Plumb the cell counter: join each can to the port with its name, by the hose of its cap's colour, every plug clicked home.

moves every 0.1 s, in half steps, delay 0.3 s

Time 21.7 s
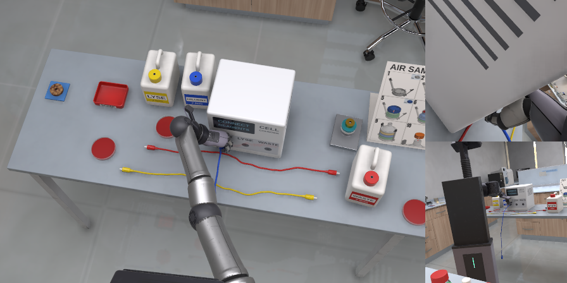C565 R487903433511599508599490488009t509526605i513549606m504548606r489542601e477860359

hold
hold
hold
hold
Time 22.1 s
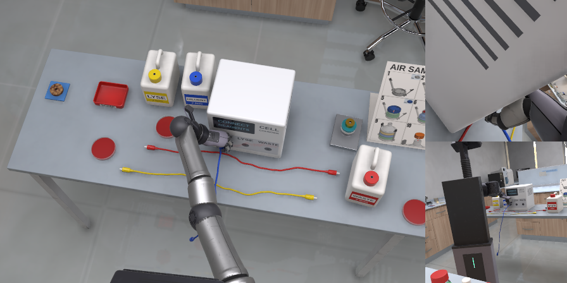C565 R487903433511599508599490488009t509526605i513549606m504548606r489542601e477860359

hold
hold
hold
hold
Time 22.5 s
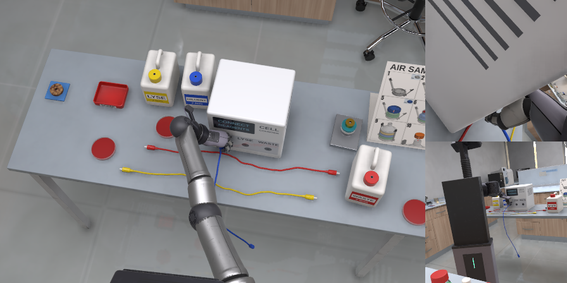C565 R487903433511599508599490488009t509526605i513549606m504548606r489542601e477860359

hold
hold
hold
hold
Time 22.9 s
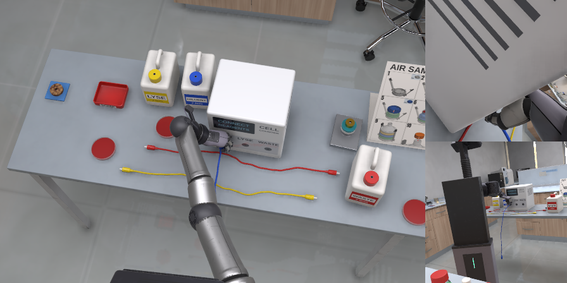C565 R487903433511599508599490488009t509526605i513549606m504548606r489542601e477860359

hold
hold
hold
hold
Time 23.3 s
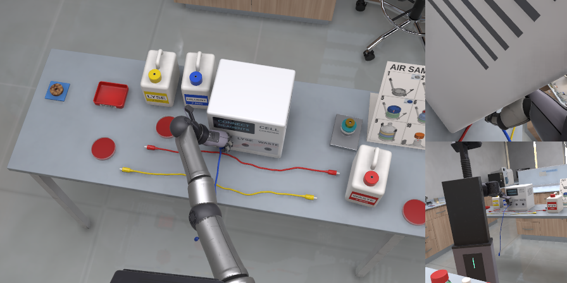C565 R487903433511599508599490488009t509526605i513549606m504548606r489542601e477860359

hold
hold
hold
hold
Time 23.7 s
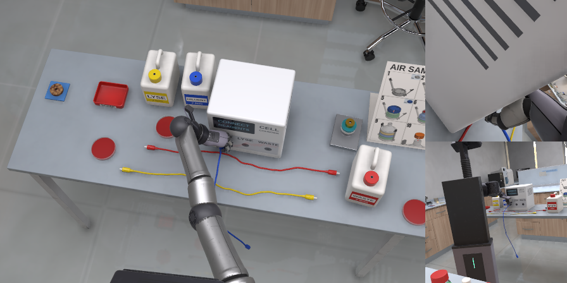C565 R487903433511599508599490488009t509526605i513549606m504548606r489542601e477860359

hold
hold
hold
hold
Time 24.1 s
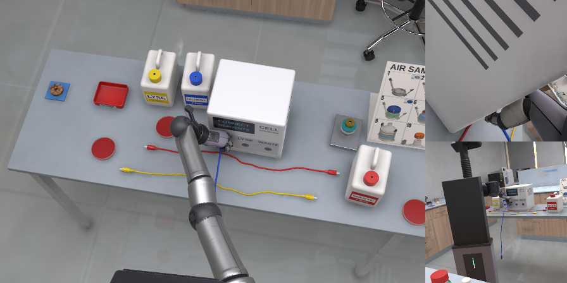C565 R487903433511599508599490488009t509526605i513549606m504548606r489542601e477860359

hold
hold
hold
Rt504527489i503483493m500490495
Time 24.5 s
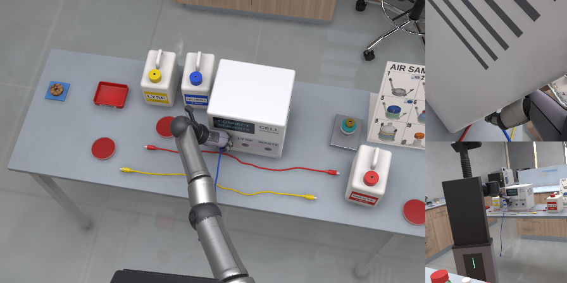C565 R487903433511599508599490488009t509526605i513549606m504548606r489542601e477860359

hold
hold
hold
hold
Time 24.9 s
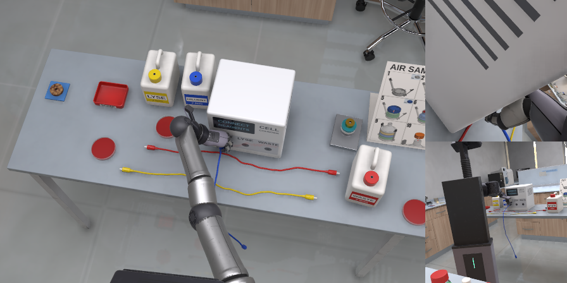C565 R487903433511599508599490488009t509526605i513549606m504548606r489542601e477860359

hold
hold
hold
hold
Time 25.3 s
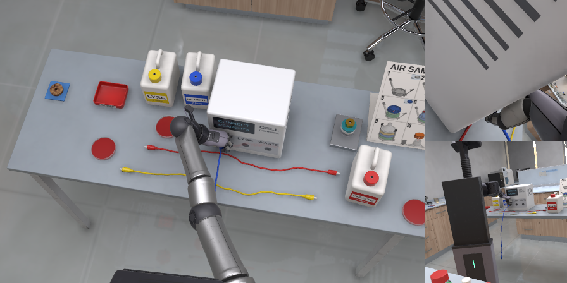C565 R487903433511599508599490488009t508526605i513549606m503548606r489542601e477860359

hold
hold
hold
hold
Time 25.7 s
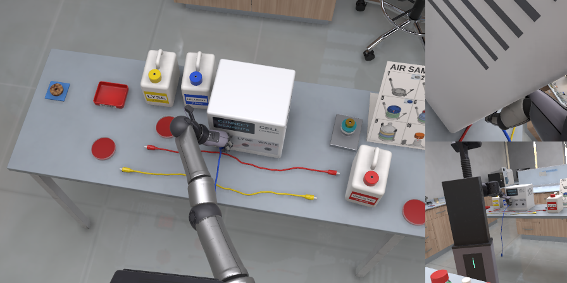C565 R487903433511599508599490488009t508526605i513549606m503548606r489542601e477860359

hold
hold
hold
hold
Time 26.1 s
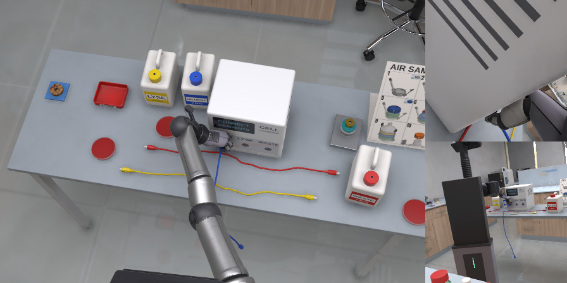C565 R487903433511599508599490488009t508526605i513549606m503548606r489542601e477860359

hold
hold
hold
hold
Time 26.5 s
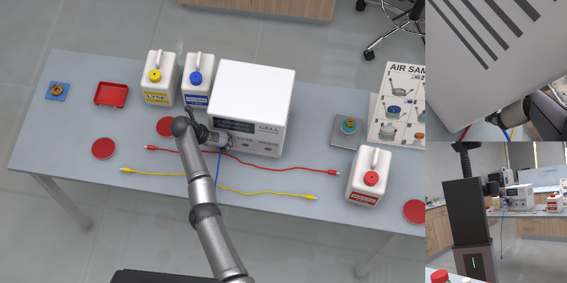C565 R487903433511599508599490488009t508526605i513549606m503548606r489542601e477860359

hold
hold
hold
hold
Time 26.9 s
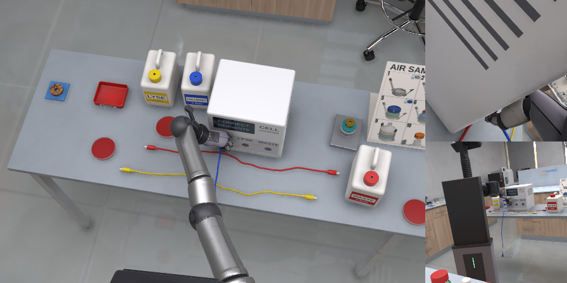C565 R487903433511599508599490488009t508526605i513549606m503548606r489542601e477860359

hold
hold
hold
hold
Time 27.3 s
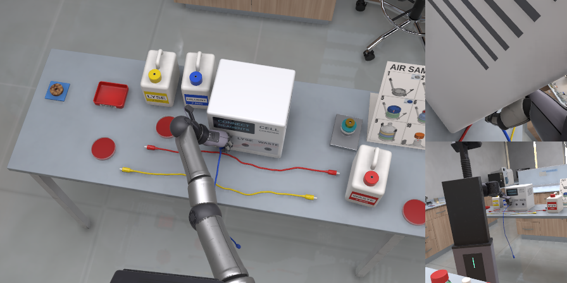C565 R487903433511599508599490488009t508526605i513549606m503548606r489542601e477860359

hold
hold
hold
hold
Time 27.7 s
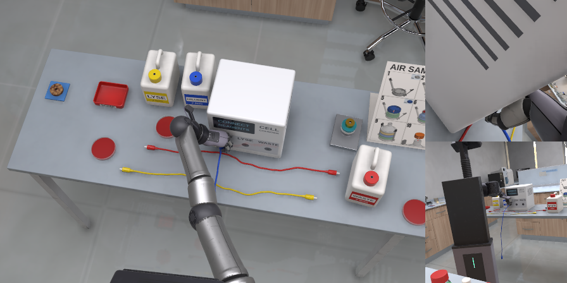C565 R487903433511599508599490488009t508526605i513549606m503548606r489542601e477860359

hold
hold
Rt503526490
hold
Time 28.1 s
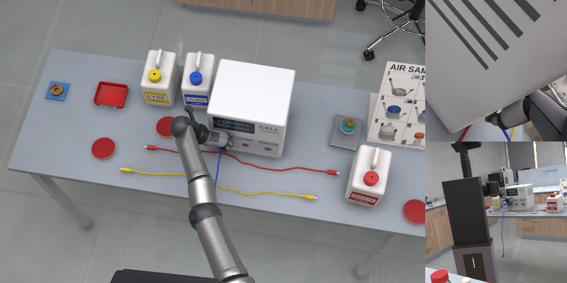C565 R487903433511599508599490488009t508526605i513549606m503548606r489542601e477860359

hold
hold
hold
hold
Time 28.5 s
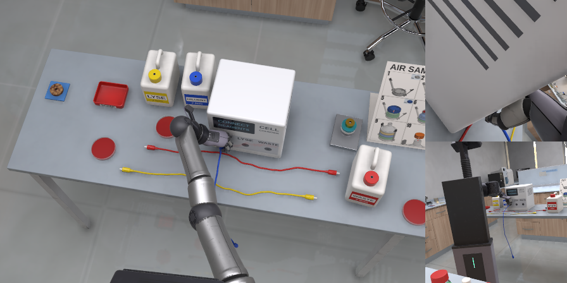C565 R487903433511599508599490488009t508526605i513549606m503548606r489542601e477860359

hold
hold
hold
hold
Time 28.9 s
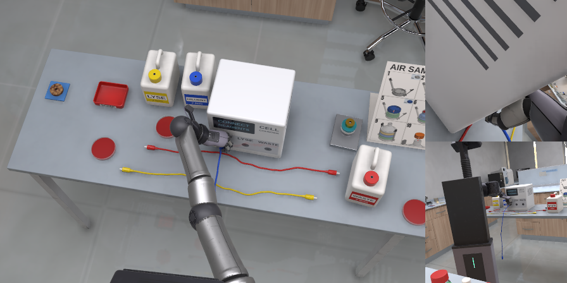C565 R487903433511599508599490488009t508526605i513549606m503548606r489542601e477860359

hold
hold
hold
hold
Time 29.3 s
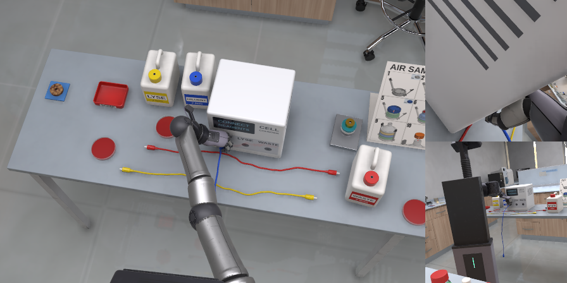C565 R487903433511599508599490488009t508526605i513549606m503548606r489542601e477860359

hold
hold
hold
hold
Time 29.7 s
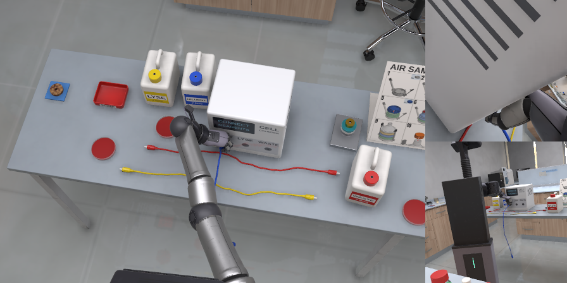C565 R487903433511599508599490488009t508526605i513549606m503548606r489542601e477860359

hold
hold
hold
hold
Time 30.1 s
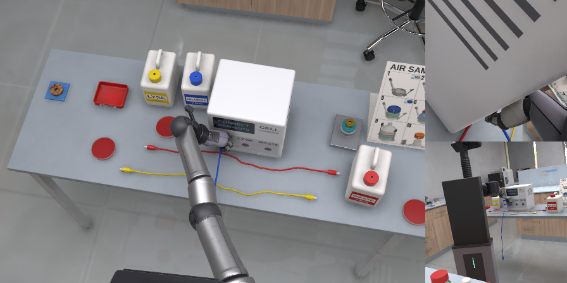C565 R487903433511599508599490488009t508526605i513549606m503548606r489542601e477860359

hold
hold
hold
hold
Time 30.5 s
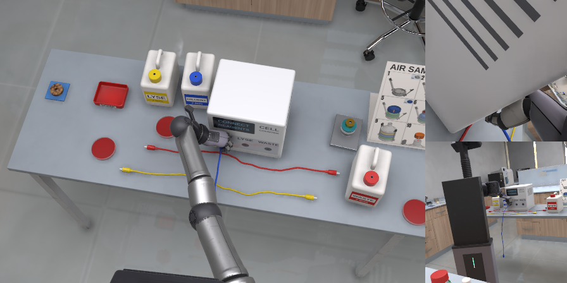C565 R487903433511599508599490488009t508526605i513549606m503548606r489542601e477860359

hold
hold
hold
hold
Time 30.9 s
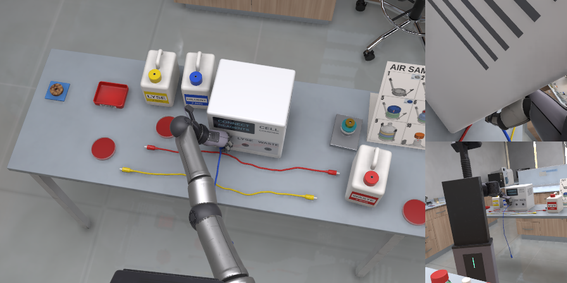C565 R487903433511599508599490488009t508526605i513549606m503548606r489542601e477860359

hold
hold
hold
hold
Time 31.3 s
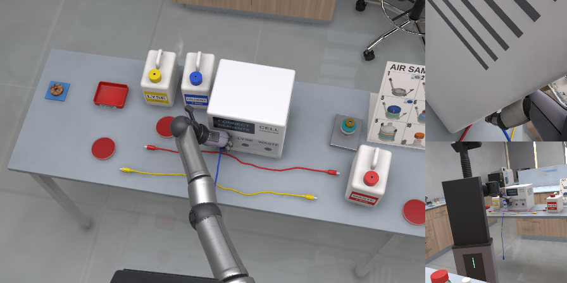C565 R487903433511599508599490488009t508526605i513549606m503548606r489542601e477860359

hold
hold
hold
hold
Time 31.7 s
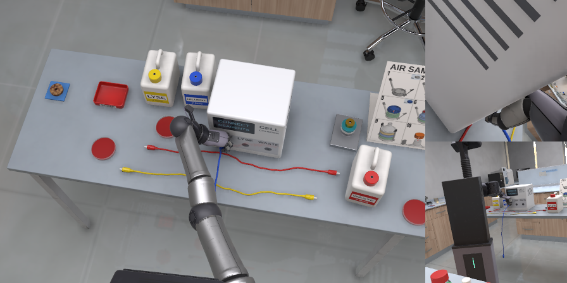C565 R487903433511599508599490488009t508526605i513549606m503548606r489542601e477860359

hold
hold
hold
hold
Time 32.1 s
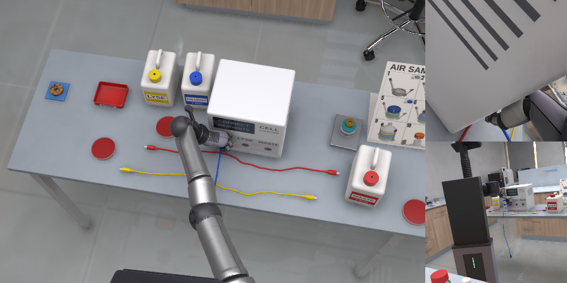C565 R487903433511599508599490488009t508526605i513549606m503548606r489542601e477860359

hold
hold
hold
hold
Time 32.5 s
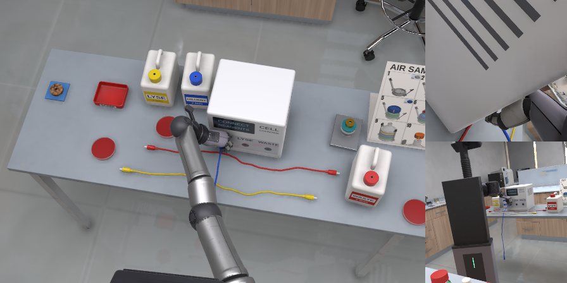C565 R487903433511599508599490488009t508526605i513549606m503548606r489542601e477860359

hold
hold
Rr501500500
hold
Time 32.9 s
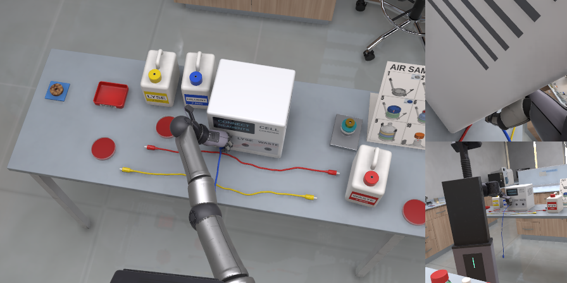C565 R487903433511599508599490488009t508526605i513549606m503548606r489542601e477860359

hold
hold
hold
hold
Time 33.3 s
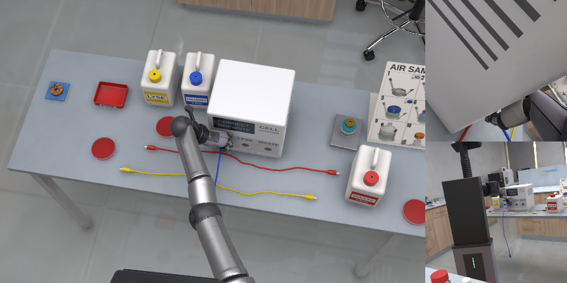C565 R487903433511599508599490488009t508526605i513549606m503548606r490543601e477860359

hold
hold
hold
hold
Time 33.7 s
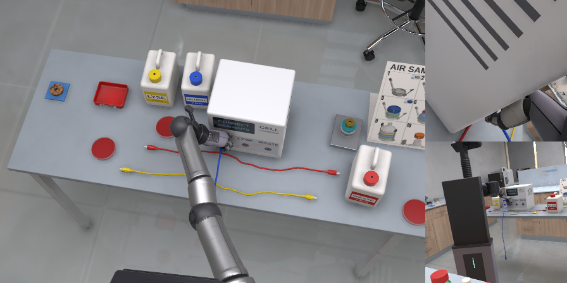C565 R487903433511599508599490488009t508526605i513549606m503548606r490543601e477860359

hold
hold
hold
hold
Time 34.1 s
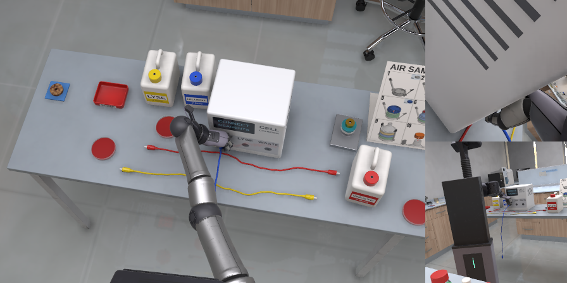C565 R487903433511599508599490488009t508526605i513549606m503548606r490543601e477860359

hold
hold
hold
hold
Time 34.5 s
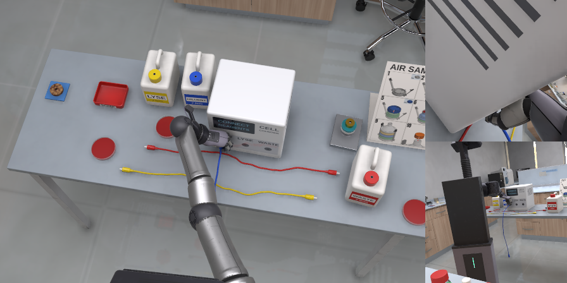C565 R487903433511599508599490488009t508526605i513549606m503548606r490543601e477860359

hold
hold
hold
hold
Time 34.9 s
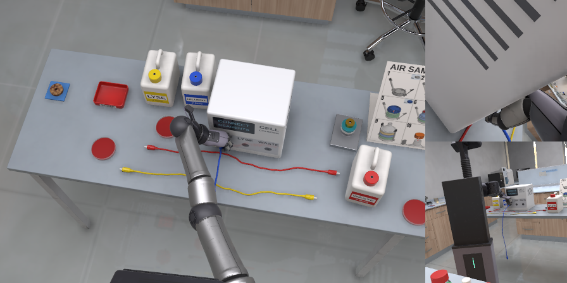C565 R487903433511599508599490488009t508526605i513549606m503548606r490543601e477860359

hold
hold
hold
hold
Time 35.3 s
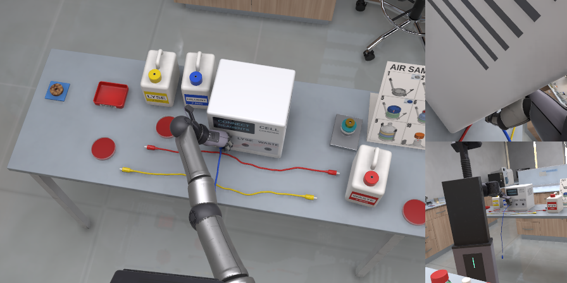C565 R487903433511599508599490488009t508526605i513549606m503548606r490543601e477860359

hold
hold
hold
hold
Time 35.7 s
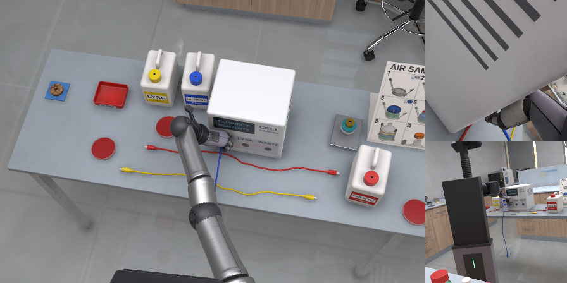C565 R487903433511599508599490488009t508526605i513549606m503548606r490543601e477860359

hold
Rt504527490i503483494r499500500
hold
hold
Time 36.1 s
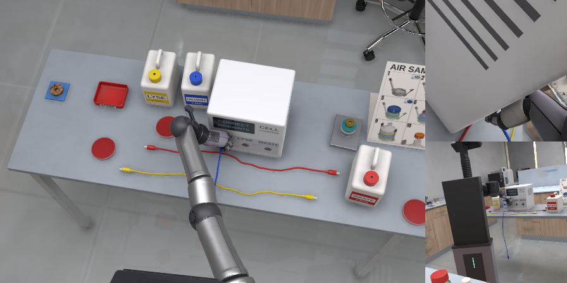C565 R487903433511599508599490488009t508526605i513549606m503548606r490543601e477860359

R499500503i501482492m501489495
hold
hold
hold
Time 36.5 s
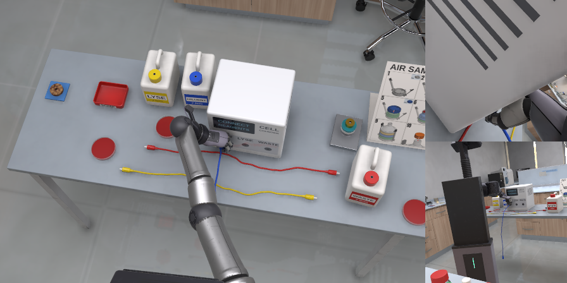C565 R487903433511599508599490488009t508526605i516549607m503548606r489543601e477860359

hold
hold
hold
hold
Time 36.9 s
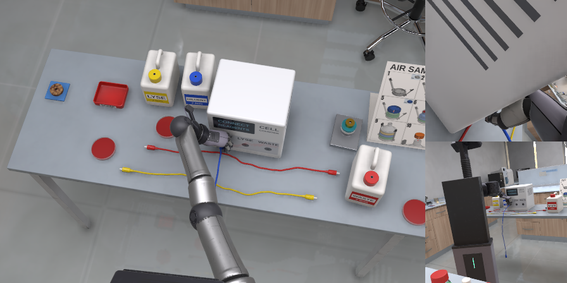C565 R487903433511599508599490488009t508526605i516549606m503548606r489543601e477859359

Rt505527490
hold
hold
hold
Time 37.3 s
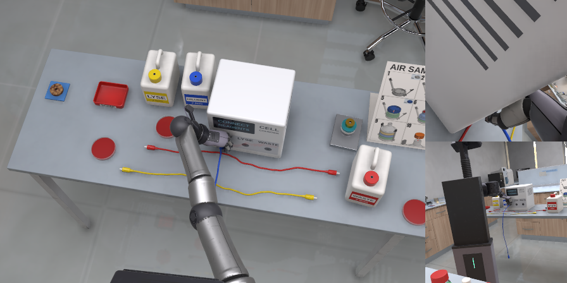C565 R487903433511599508599490488009t508526605i516549606m503548606r489543601e477859359

hold
hold
hold
hold
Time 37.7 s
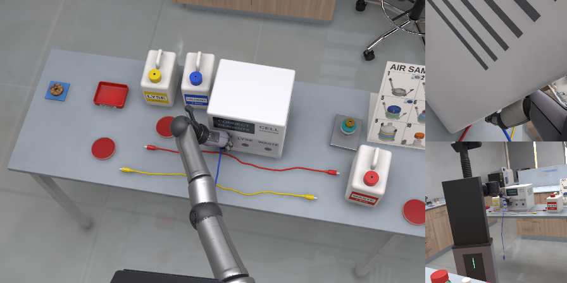C565 R487903433511599508599490488009t508526605i516549606m503548606r489543601e477859359

hold
hold
hold
hold
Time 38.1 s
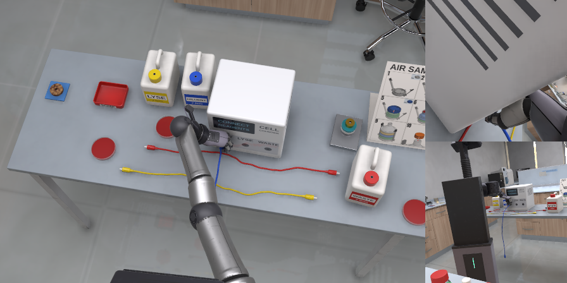C565 R487903433511599508599490488009t508526605i516549606m503548606r489543601e477859359

hold
hold
hold
hold
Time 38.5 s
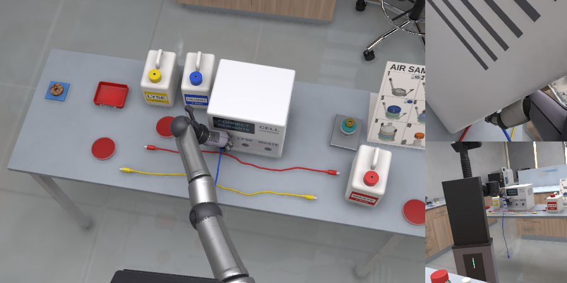C565 R487903433511599508599490488009t508526605i516549606m503548606r489543601e477859359

Rt506527490
hold
hold
hold
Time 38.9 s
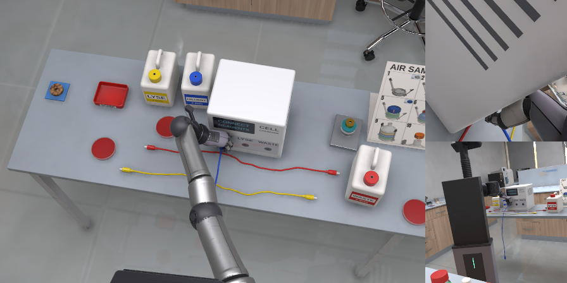C565 R487903433511599508599490488009t508526605i516549606m503548606r489543601e477859359

hold
hold
hold
hold
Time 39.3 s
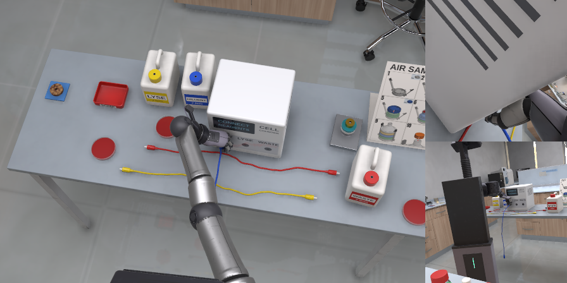C565 R487903433511599508599490488009t508526605i516549606m503548606r489543601e477859359

hold
hold
hold
hold
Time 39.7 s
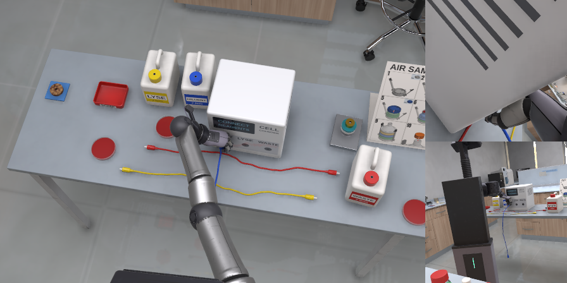C565 R487903433511599508599490488009t508526605i516549606m503548606r489543601e477859359

hold
hold
hold
hold
